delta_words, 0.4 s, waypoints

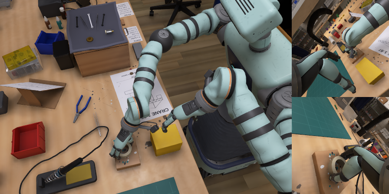R -90 811 315, 1 100 0, -70 1 -71, 52, tips 13 8 104, 18 72 105, 3 72 105. L 97 613 321, 0 100 0, 96 0 27, 81, tips 13 10 103, 18 -89 104, 3 -90 105. Camera 1602, -1 83 56, 100 1 0

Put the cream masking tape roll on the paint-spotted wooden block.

R down 4 tipaway 0 close 15t501517498i499488499m500496499 L right 0 tipaway 0
